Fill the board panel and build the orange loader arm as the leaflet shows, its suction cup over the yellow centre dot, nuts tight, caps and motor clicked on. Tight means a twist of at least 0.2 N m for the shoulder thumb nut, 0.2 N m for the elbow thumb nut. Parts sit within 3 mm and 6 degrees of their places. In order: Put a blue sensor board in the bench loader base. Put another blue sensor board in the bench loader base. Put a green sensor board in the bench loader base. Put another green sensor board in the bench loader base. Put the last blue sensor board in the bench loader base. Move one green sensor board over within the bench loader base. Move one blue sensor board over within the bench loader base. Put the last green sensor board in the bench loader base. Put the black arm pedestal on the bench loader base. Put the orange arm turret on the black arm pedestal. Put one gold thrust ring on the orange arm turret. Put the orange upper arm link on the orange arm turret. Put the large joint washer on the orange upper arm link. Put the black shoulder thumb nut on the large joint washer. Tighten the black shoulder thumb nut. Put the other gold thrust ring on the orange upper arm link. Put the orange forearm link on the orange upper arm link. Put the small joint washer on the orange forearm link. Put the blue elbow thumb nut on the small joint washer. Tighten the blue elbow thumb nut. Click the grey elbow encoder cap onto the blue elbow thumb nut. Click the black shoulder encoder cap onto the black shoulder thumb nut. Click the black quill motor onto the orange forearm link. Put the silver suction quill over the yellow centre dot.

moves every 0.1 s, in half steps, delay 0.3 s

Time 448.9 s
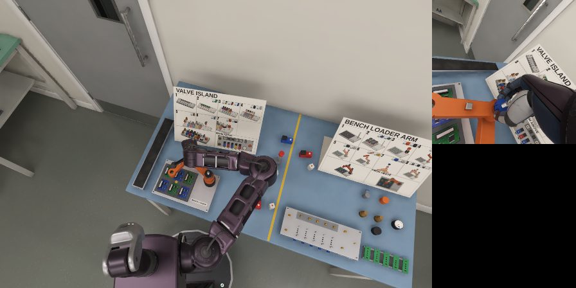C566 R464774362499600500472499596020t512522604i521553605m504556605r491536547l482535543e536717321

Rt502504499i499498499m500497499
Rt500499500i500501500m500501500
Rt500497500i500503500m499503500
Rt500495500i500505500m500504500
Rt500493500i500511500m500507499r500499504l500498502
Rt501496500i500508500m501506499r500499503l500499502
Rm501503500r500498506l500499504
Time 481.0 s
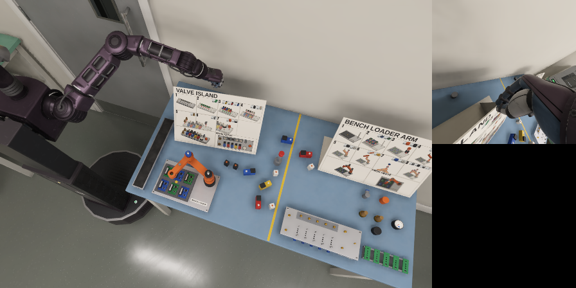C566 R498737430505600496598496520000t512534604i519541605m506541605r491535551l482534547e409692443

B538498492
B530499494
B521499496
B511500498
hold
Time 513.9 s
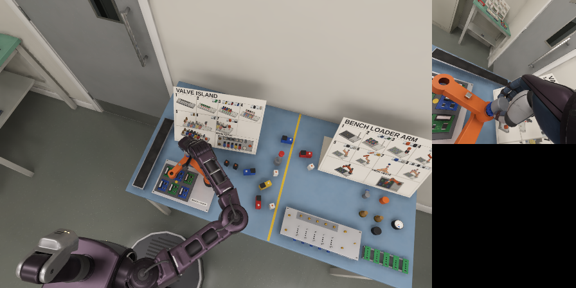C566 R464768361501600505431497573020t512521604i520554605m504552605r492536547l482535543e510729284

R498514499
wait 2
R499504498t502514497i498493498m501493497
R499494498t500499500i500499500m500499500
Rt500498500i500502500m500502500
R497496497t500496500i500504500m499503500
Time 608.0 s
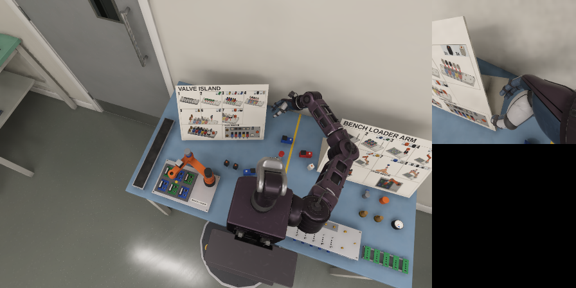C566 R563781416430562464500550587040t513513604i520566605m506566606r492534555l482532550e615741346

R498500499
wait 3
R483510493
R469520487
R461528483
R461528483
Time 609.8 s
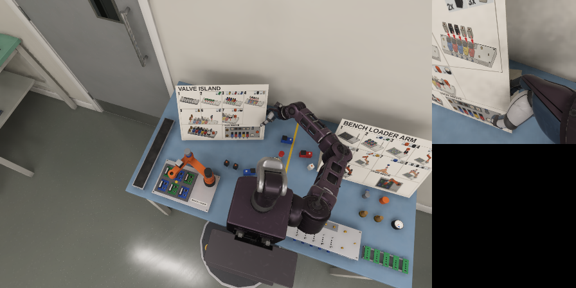C566 R550793410430561464500550587040t513513604i520566605m506566606r492534555l482532550e612747345

Rt500505500i500495500m500494500
hold
Rt500505500i500495500m500494500
R498498499t500504500i500495500m500494500
Rt500503500i500495500m500494500
Rt500503500i500495500m500494500
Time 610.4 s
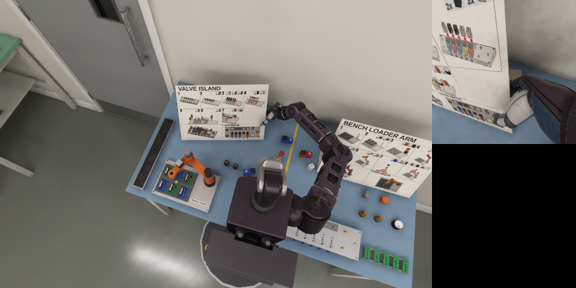C566 R550793410429561465501550587031t513517604i520561605m506561606r492534555l482532550e612747345

Rt500503500i500495500m500494500
Rt500504500i500495500m500494500
Ri500495500m500494499
Rt500504500i500494500m500494499
Rt500504500i500494500m500494500
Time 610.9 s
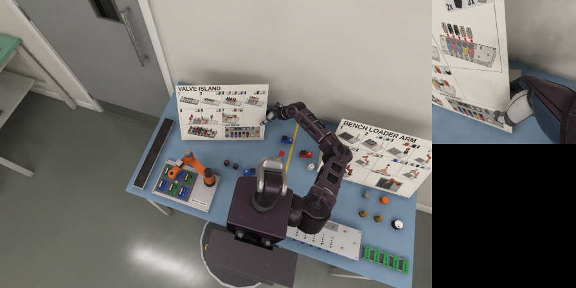C566 R550793410429561465501550587019t513522604i520554605m506552606r492534555l482532550e612747345

Rt500504500i500494500
Rt500504500i499494500m500496500
Rt500504500
Rt500504500i499496499m499499499
Rt500505500i500498499
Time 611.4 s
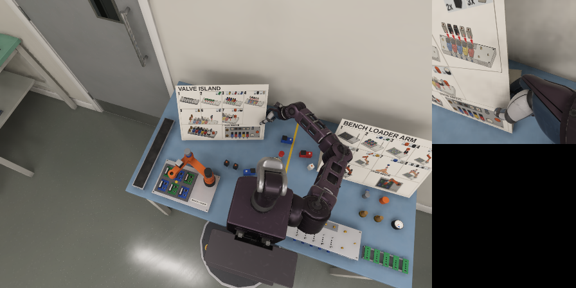C566 R550793410429561465501550587005t513527604i521546606m506544606r492534555l482532550e612747345

Rt500505498i499495498m499496498l500500499
Rt501514494i498491496m499491496r500500498l500500498
Rt503523489i496486494m499487493
Rt503525488m499487493r500500497l501500498
Rl501500498
Rm499489493r500500498
Rr500500498l500500498
Ri497487494r500500498l500500498
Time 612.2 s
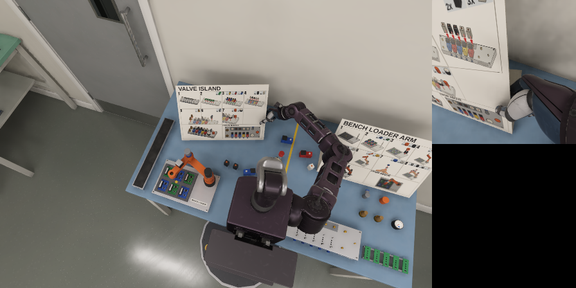C566 R550793410429561465501550587000t513531604i519541605m505541605r492533552l483533547e612747345

hold
Rr500500498l500501498
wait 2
R496498495r500501499l500501499
R495498489500502500500
R493498485
R493498485500502500500
R492498488500502500500t503524489r500501499l500501499
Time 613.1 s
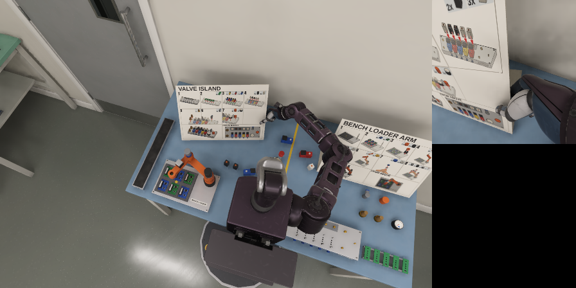C566 R549793410429561465501550587000t512531604i518541605m505541605r492534549l482534544e613747345

R492500488500502500500
R492500488500502500500
R494498487500504500500
R493498485r499501499
R493498485500502500500
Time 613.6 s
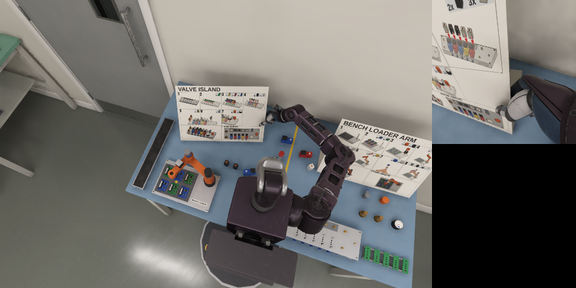C566 R548793407428561467502550587000t512531604i518541605m505541605r492535548l482535543e615748343

R494498487500502500500
R492498488500504500500
R492500488
R494500487500502500500
R494498487500504500500
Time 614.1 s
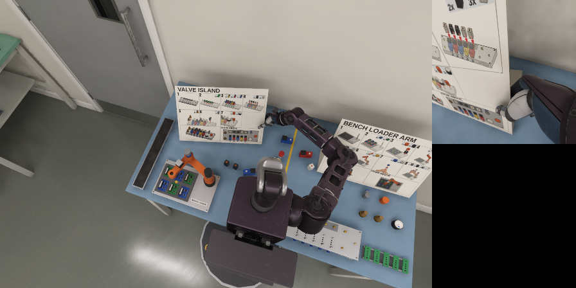C566 R547792404427561469505550587000t512531604i518541605m505541605r491536547l482535543e617748341

R494498487
R492498488500502500500
R492500488500502500500
R492500488
R494498487499504498500
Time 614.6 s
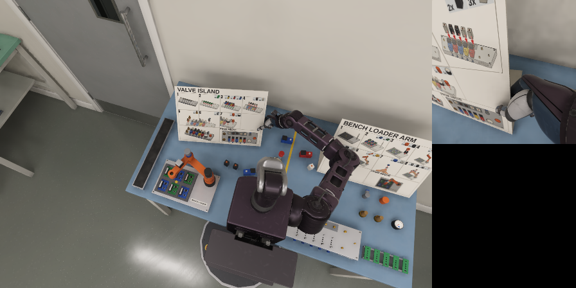C566 R546793401426561471507550587000t512531604i518541605m505541605r491536547l482535543e618748340

R494498487
R493498485500502500500
R494498487500502500500
R494498487500504500500
R492498488t502524488
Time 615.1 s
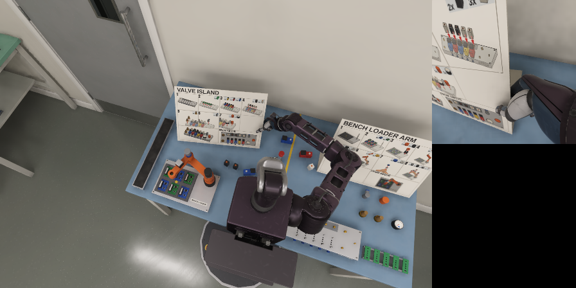C566 R545793398426562473510550586000t512531604i518541605m505541605r491536547l482535543e620749338

R492500488500502500500
R494500487500502500500e506494498
R494498487498504501500
R494498487
R492498488500502500500
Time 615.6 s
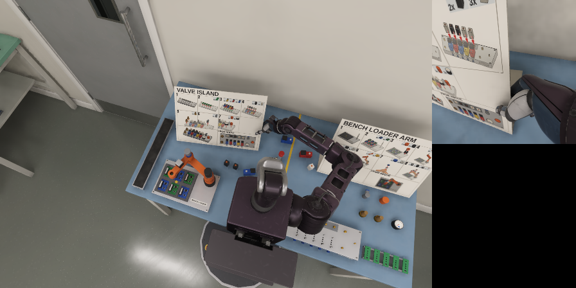C566 R543793395425561475512549586000t512531604i518541605m505541605r491536547l482535543e621749337

R492500488500502500500
R492498486500504500500
R493498485
R494500487500502500500
R494500487500502500500
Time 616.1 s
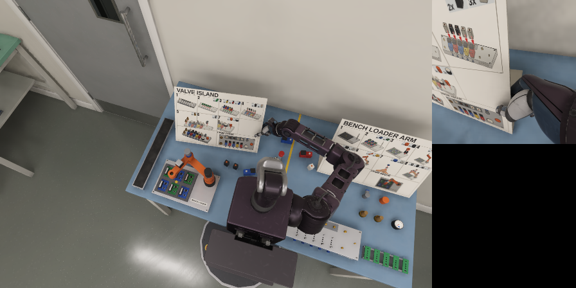C566 R542793392424561477514550585000t512531604i518541605m505541605r491536547l482535543e622749336

R494500487500504500500
R493500490
hold
R497498497
hold
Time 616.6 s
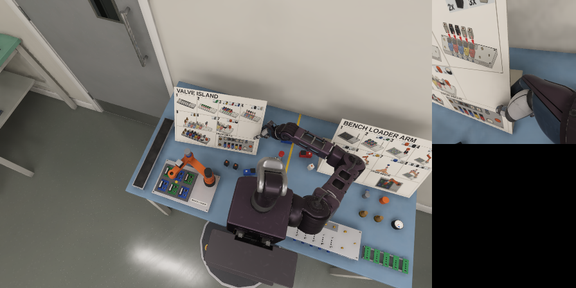C566 R541793390424561479516550585000t512531604i518541605m505541605r491536547l482535543e623750335

hold
Rt501519492i499489495m499491495
Rt500508497i500496498m500496498
Rt500499500i499501500m500501500
Rt500497500i497503500m500503500
Rt500496500i498505501m500505500
R498500499t500485500i500520501m500518500r500498502l500499501
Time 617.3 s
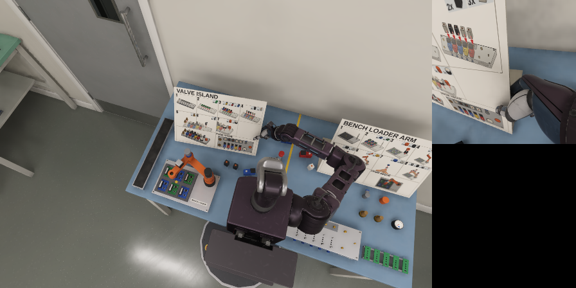C566 R541793389424561479517550585000t512530604i520542605m505542605r491536547l482535543e623750335

Rt500482500i500523500m500522500r500498505l501498504
Rt500488500i501517499r500499504l500499503
Ri501507499m500508500r500500503l501499505
Ri502502499r500500502l500499503
Rl501499503
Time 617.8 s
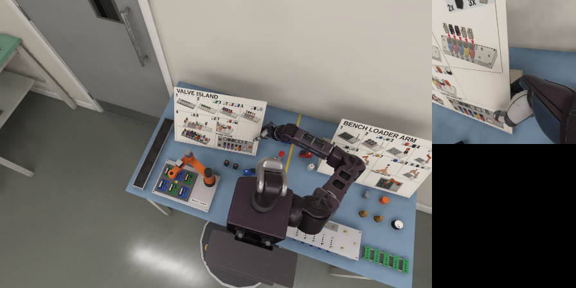C566 R541793389424561479517550585034t512515604i518562606m505561605r491534550l482534545e623750335

Ri501500500r500500502
hold
Rr500500502l500500501
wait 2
R500498500r500500501
R509488503
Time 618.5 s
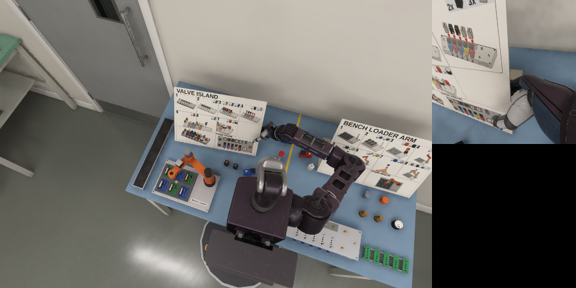C566 R541793389424561479517550585040t512513604i520565605m505565605r491534555l482533550e623750335

R525478505
R538466509
R550458512
R548458515
R541464511
R530474508
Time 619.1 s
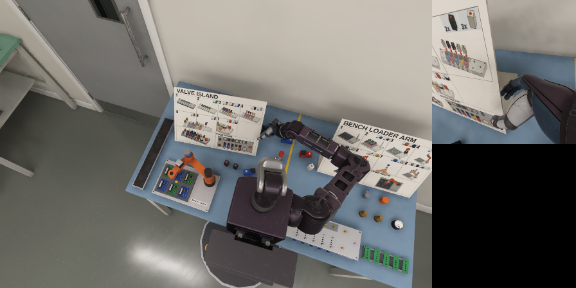C566 R547788391424561479517550585040t512513604i520565605m505565605r491534555l482533550e626747333

R518482505
R509490503
hold
R498500499
hold
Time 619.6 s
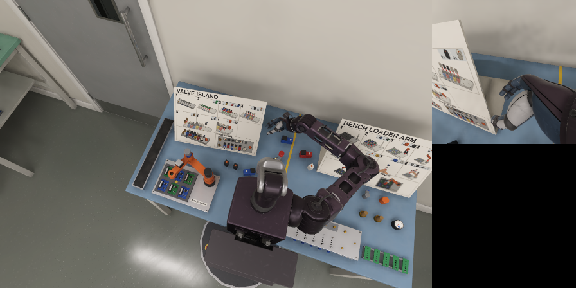C566 R556780393424561479517550585040t512513604i520565605m505565605r491534555l482533550e630742331

hold
R500498494503492495500
R501494489505484490500
R504490484508476485500
R504490480509470481500
R506488477511466480500
R504486478511464482500e504474505
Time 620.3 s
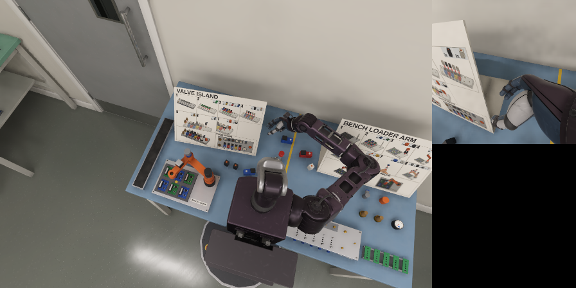C566 R557780392427564476514548587040t512513604i520565605m505565605r491534555l482533550e631741331

R506486477513464481500
R505488475513466481500
R505488475514466483500
R505488475514466485500
R505488475516464485500
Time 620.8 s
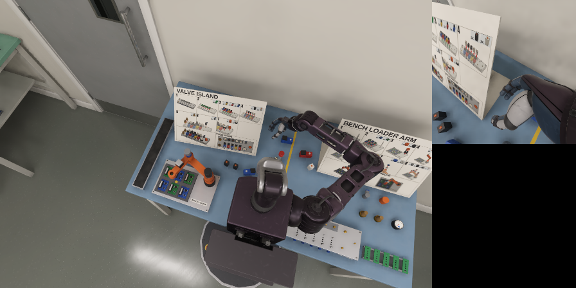C566 R559777386447577465495538592040t512513604i520565605m505565605r491534555l482533550e631735332

R505490475518464484500
R505490475519466486500
R505490475517466488500
R504490474518466490500
R504490474520464490500
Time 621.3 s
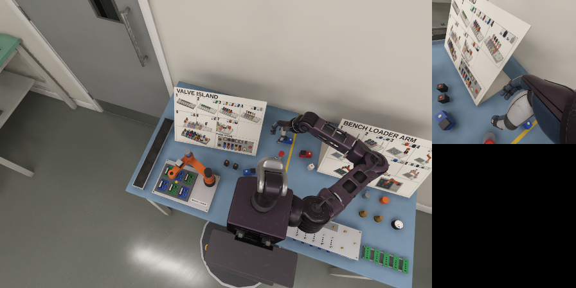C566 R562775380470588464470527592040t512513604i520565605m505565605r491534555l482533550e633732330

R506490473520464490500
R506492473520466492500
R506492473521466494500
R506494473519466494500
R506496473520466496500
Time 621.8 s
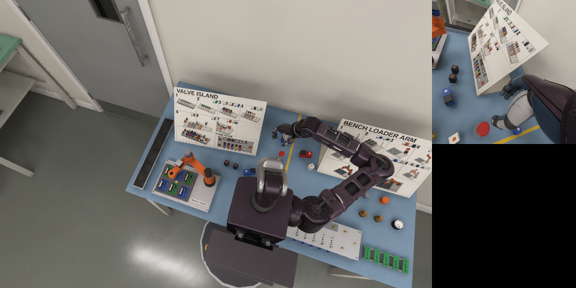C566 R565773374489596474445516582040t512513604i520565605m505565605r491534555l482533550e636730326

R507498475520466498500
R508502477518470499500
R504506480516474497500
R502510485512482498500
R501512491506490500500
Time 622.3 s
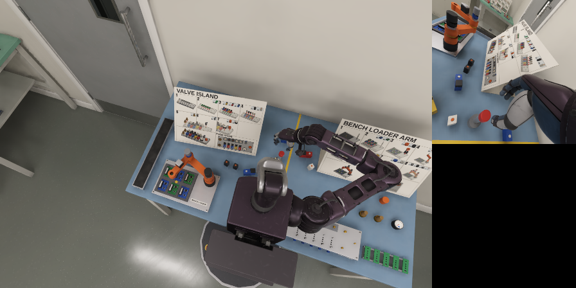C566 R568772367499600493421504562040t512513604i520565605m505565605r491534555l482533550e641730318

R499508496502494501500
hold
hold
hold
hold
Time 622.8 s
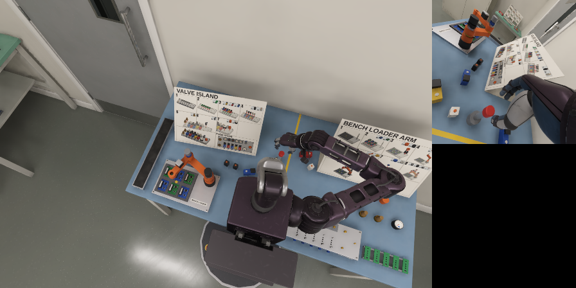C566 R569774365500600500414500552040t512513604i520565605m505565605r491534555l482533550e642731315

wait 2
R499518498e499500498
R499536498
R499548498
R498548499
R498540499
R498528501
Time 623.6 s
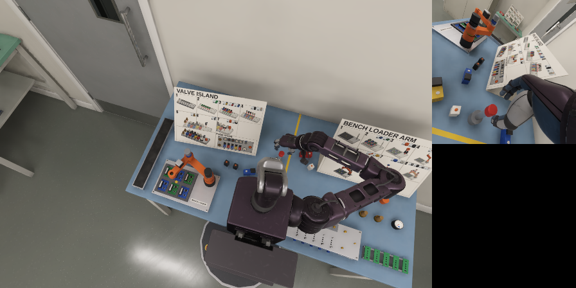C566 R569779365500600500415500552040t512513604i520565605m505565605r491534555l482533550e642733314

hold
R498504499
R498500499
hold
hold
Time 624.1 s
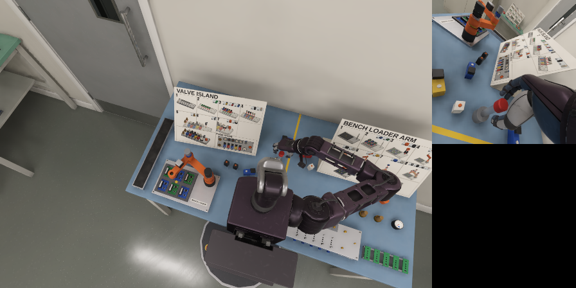C566 R569786365500600500414500552040t512513604i520565605m505565605r491534555l482533550e641736314

hold
Rt501505500i500495500m500495500
hold
Ri500495500m500495500
Rt500504500i500495500m500495500
Ri500495500m500495500
Rt500503500i500495500m500495500
Rt500503500i500495500m500495500
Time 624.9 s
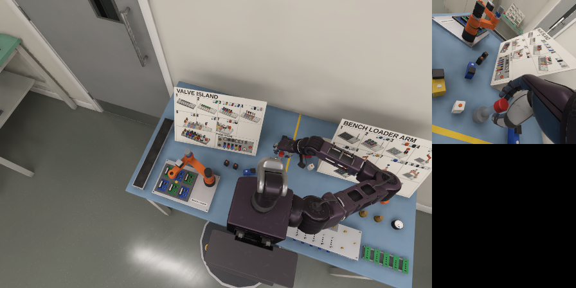C566 R569787365500600500415500552031t513517604i520561605m505561605r491534555l482533550e641736314

Rt500503500i500495500m500495500
Rt500503500i500495500m500495500
Rt500499500i500494500m500500499
Rt500503499i500498499m500498499
Rt501510498i499497498m500496498r500500498l500500499
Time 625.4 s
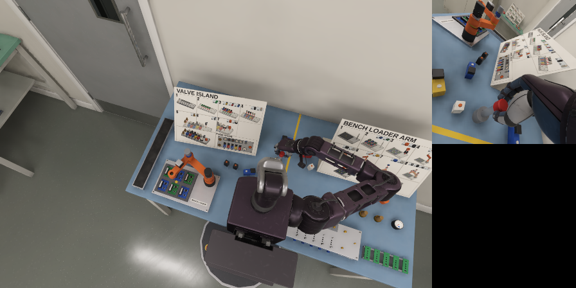C566 R569787365500600500415500552020t513521604i520553606m505553606r491534555l482533550e641736314

Rt501515497i499496498m500494498l501500498
Rt501511498i499496499m500496499r500500497
Ri499495499m500495499l501500498
Rm499494498r500500498l501500498
Ri499494498r500500498
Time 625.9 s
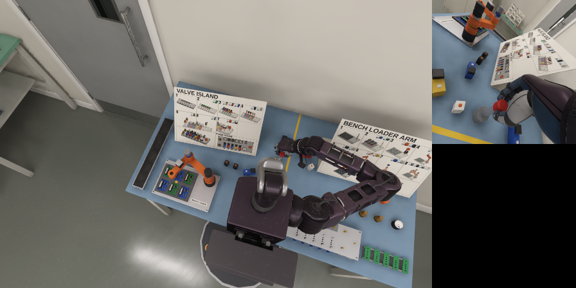C566 R569787365500600500415500552018t513522604i520551605m505552605r491534554l482533549e641736314

Rr500500498l500500498
hold
Rt501511498r500500498l500500498
R498486499
R498464499
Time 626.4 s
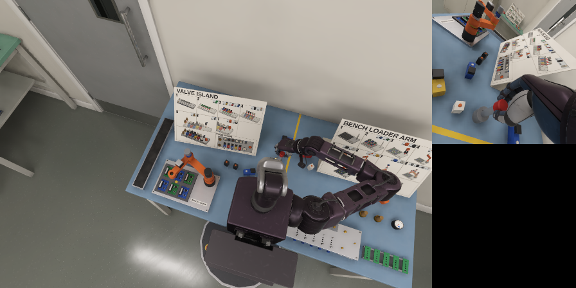C566 R569787365500600500415500552017t513522604i520551605m505552605r492533551l483533546e641736314

R490438503t500510497i499496499r500501498l500501499
R476418509
R457410517499500498500
R439414525
R425420529e458458582
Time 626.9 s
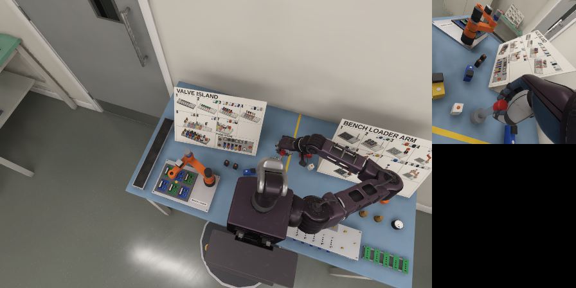C566 R568778365500600500415500552017t513522604i520551605m505552605r492534548l482533544e641731316

R419424531e447456585
R419426531499500498500e443452580
R419428531
R425434529500498500500
R436446524
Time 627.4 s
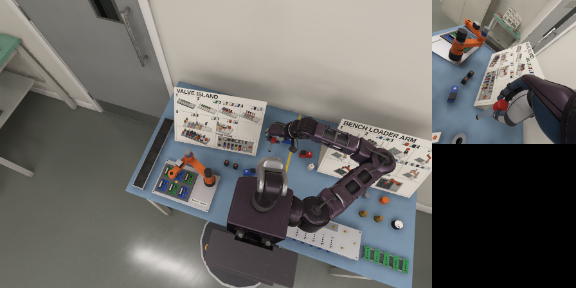C566 R553758371501600500415501552017t513522604i520551605m505552605r492534548l482534544e633723332

R451456517500500500500
R464468511
R477482507500500500500
hold
R496498499
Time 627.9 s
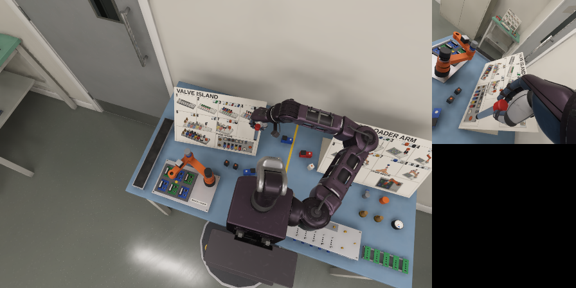C566 R536743378502600499414502551017t513522604i520551605m505552605r492534548l482534544e618713347

hold
R498500499
hold
hold
hold
R498500501
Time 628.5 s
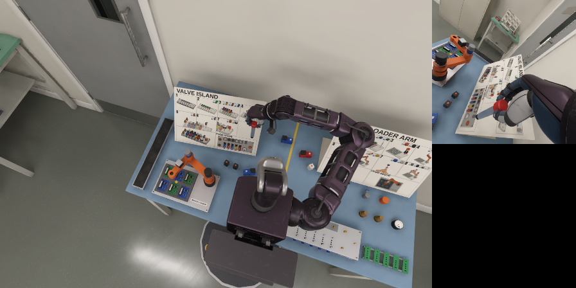C566 R534741379501600499414502551017t513522604i520551605m505552605r492534548l482534544e615711349

Rt499510498r500501499l500501499
R498500499
hold
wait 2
B496504500
B489511500
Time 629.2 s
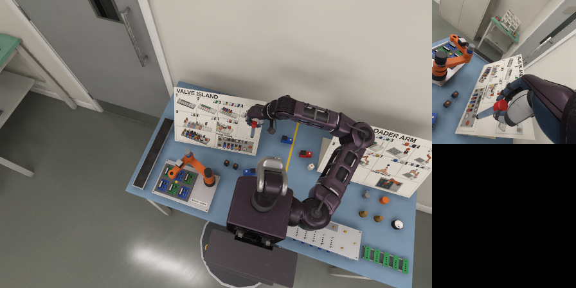C566 R534741379501600499414502551017t512522604i520551605m505552605r492535547l482535543e616711349

B482518499
B475525499
B468532499
B462537499
B458541499
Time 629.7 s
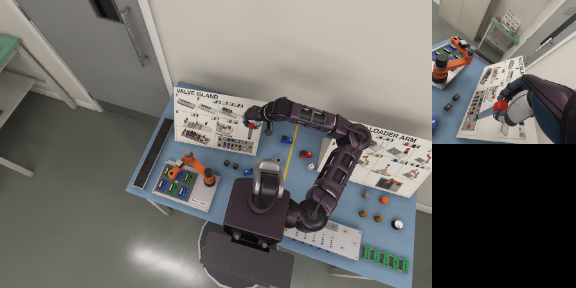C566 R527741376501600499414502552017t512522604i520551605m505552605r492535547l482535543e607711344

B455545499
B453547499
B452548499
B453547499
B454546499
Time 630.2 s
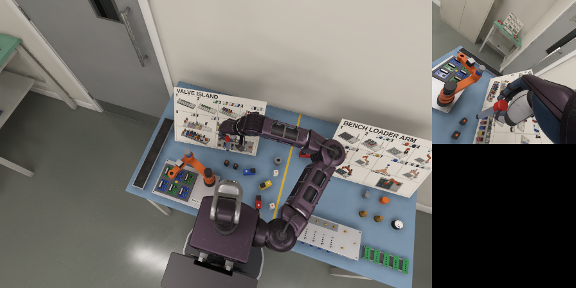C566 R501741360501600499415502552017t512522604i520551605m505552605r492535547l482535543e579711328

B458542499
B462537499
B467533499
B473527499
B480520499
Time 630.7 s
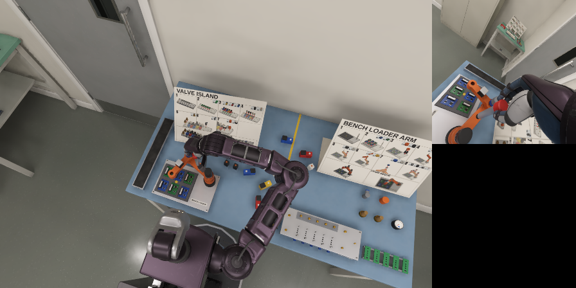C566 R473741345502600499415502552017t512522604i520551605m505552605r492535547l482535543e555711314

B487512499
hold
hold
hold
hold
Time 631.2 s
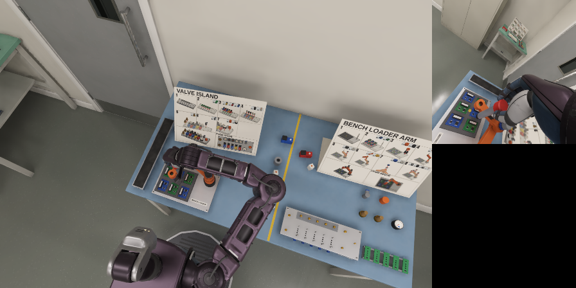C566 R456741335502600499415502553017t512522604i520551605m505552605r492535547l482535543e539711305

Rm501494497r500501500
hold
hold
hold
R479502506
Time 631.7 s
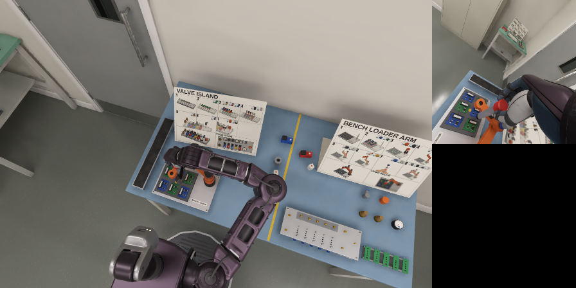C566 R457741336501600499415502552017t512522604i520551605m505552605r492535547l482535543e539711305

R458506515t501511497
R446516521m499493497
R446522521499500498500t502512497i499495498
R462526514
R480522504500500500500t502514496i499494498m500492496
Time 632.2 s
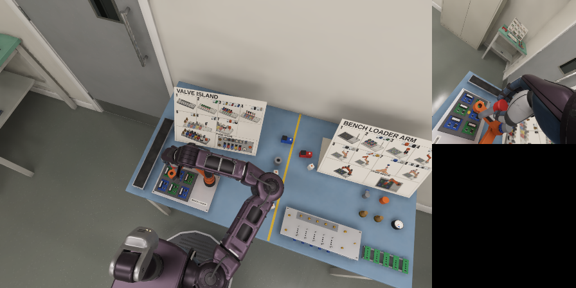C566 R454742337501600499415502552018t512522604i520551605m506552605r492536547l482535543e535711307

R493512498t501515496
R498504499
Rm499492497
hold
hold
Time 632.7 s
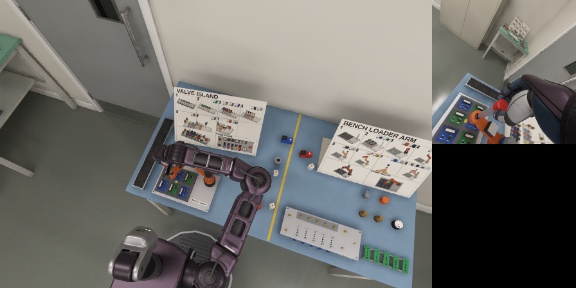C566 R446747340502600498415503552017t513522604i520551605m506552605r492536547l482535543e528714311

hold
hold
R497500497
R496504495
R496508493
R496512495
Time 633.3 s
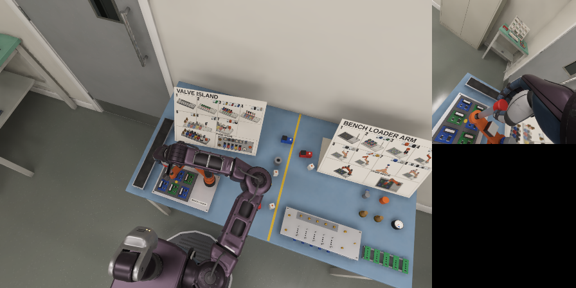C566 R446747340502600498415503552017t513522604i520551605m505552605r492536547l482535543e529714311

R498512499
R498512501
R498510499
R498500499
R498498499
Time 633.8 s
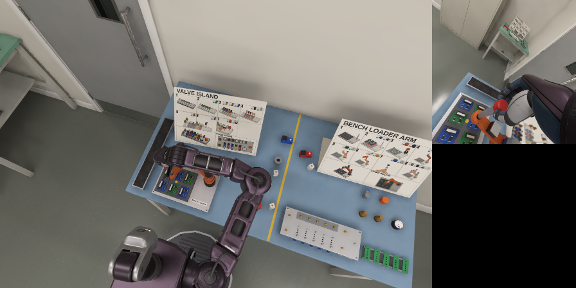C566 R446750340502600498415503552017t513522604i520551605m505552605r492536547l482535543e529716311

hold
hold
hold
hold
R499490502498500501500
